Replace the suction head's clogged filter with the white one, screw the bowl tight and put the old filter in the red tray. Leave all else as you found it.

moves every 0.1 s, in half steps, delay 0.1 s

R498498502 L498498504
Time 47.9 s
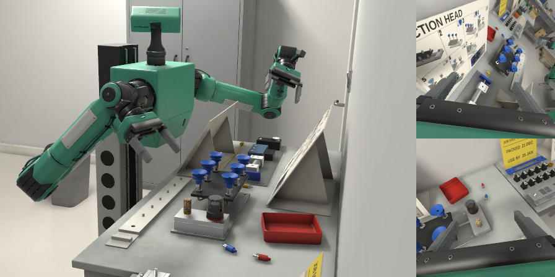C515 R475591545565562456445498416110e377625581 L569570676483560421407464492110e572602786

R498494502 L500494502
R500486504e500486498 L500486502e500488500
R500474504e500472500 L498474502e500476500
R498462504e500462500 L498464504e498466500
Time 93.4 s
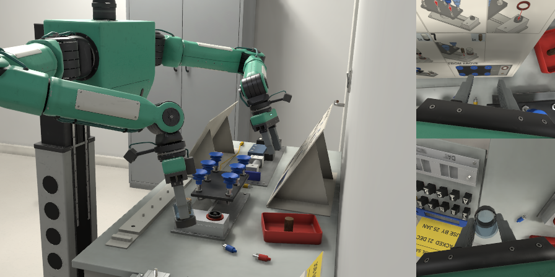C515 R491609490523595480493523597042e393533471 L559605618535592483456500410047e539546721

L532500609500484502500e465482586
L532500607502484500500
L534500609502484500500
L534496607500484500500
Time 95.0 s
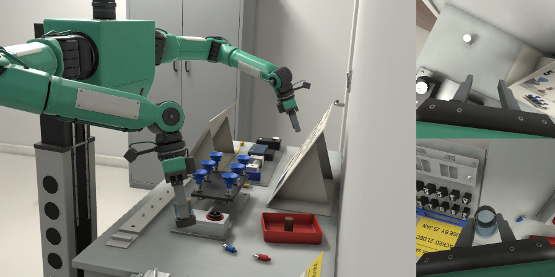C515 R491608490523595479493523597042e394532471 L595610707537593501502500400050e506539767

L582534559500484498500
L584540549502484500500e545516459
L581546541502486500500e554516450
L572548534502486498500
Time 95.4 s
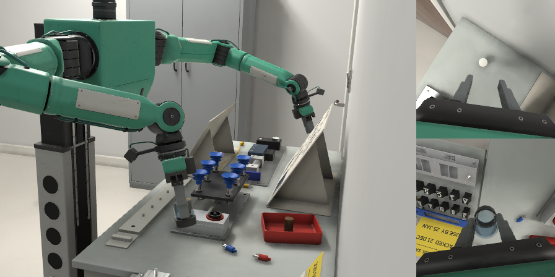C515 R491609490523595479493523597042e393533471 L613620719536593505514500401050e515542759

L544542524500490498500
L519532512500494498500
L506516502
hold
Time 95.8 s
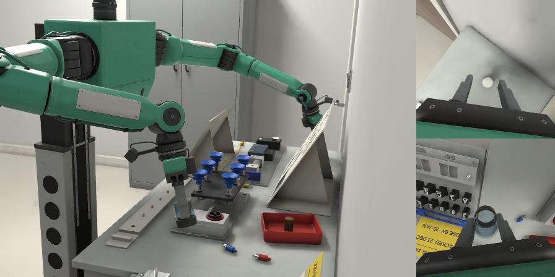C515 R491608490523595479493523597042e393533471 L620627722536593507519500402050e519545755

hold
hold
hold
hold
L496498498
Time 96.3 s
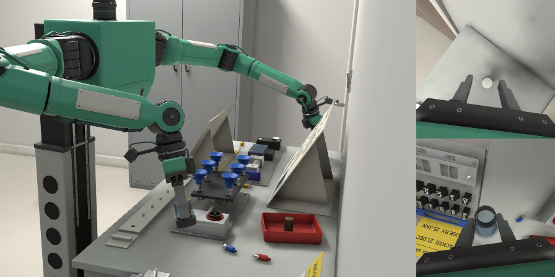C515 R491608490523595479493523597042e393533471 L620627722537593507519500402050e519545754

hold
hold
hold
L498512496500498500494
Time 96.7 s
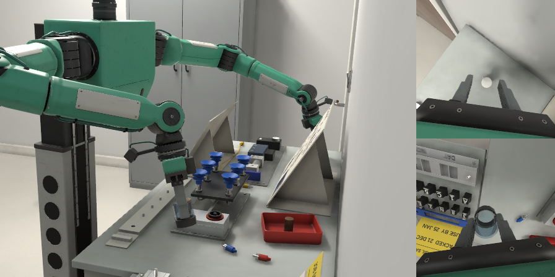C515 R491608490523595479493523597042e393533471 L620627722537593507519500402050e519545754

L499528492500498500490
L499536492500500500500
L500534496
L498530498
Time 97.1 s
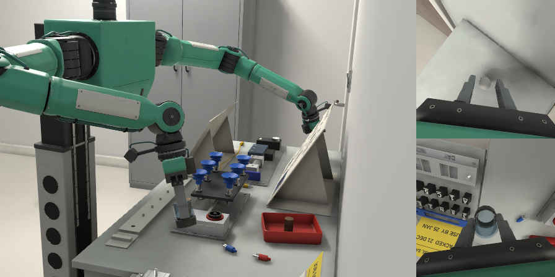C515 R491609490523595479493523597042e393533471 L620635720536593507520500402040e521548752

L498524500
L496512502
hold
hold
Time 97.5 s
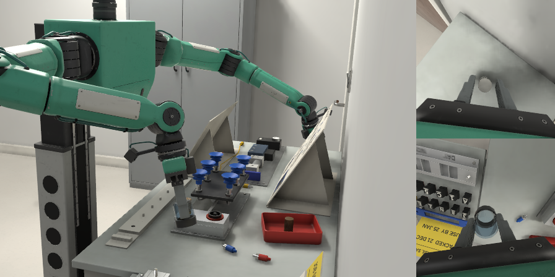C515 R491608490523595479493523597042e393533471 L620638720536593507520500402040e521550751

L498498500500500500460
hold
hold
hold
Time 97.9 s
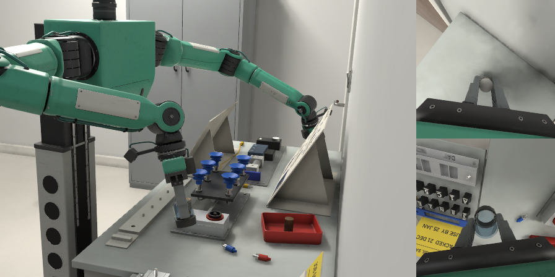C515 R491608490523595479493523597042e393533471 L620638720536593507520500402022e521550751

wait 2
L496474500500502500500
L490450495500504500500
L471430488500508500500
L450422478500512500500
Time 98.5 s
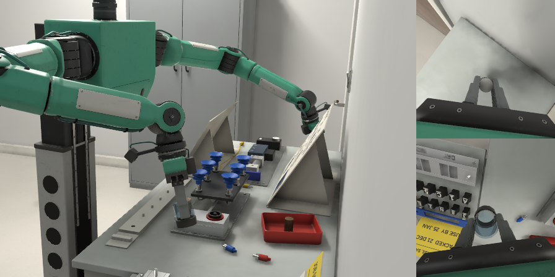C515 R491609490523595479493523597042e393533471 L617629719537593506516500401022e518546755

L432426471500512500500
L423436464498512500500
L419444457498512502500
L420450450500512502500
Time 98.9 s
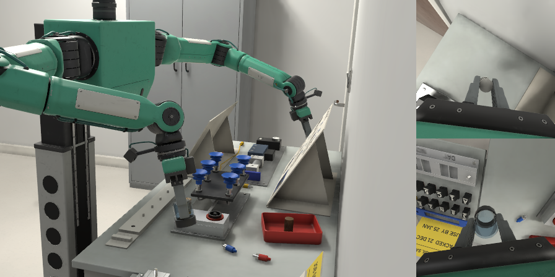C515 R491608490523595479493523597042e393533471 L602615712538593503507500400022e509540765

L423456440500512502500
L427462430500512502500e493484508
L434468421500512500500
L439474415500512500500
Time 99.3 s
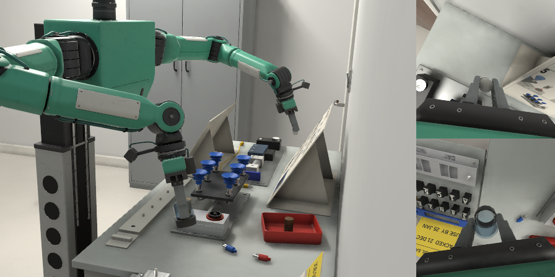C515 R491608490523595479493523597042e393533471 L586607697538593500498500400022e506538767

L441480409500512502500
L447484408498512502500
L451486406498512500500
L451488404500512500500
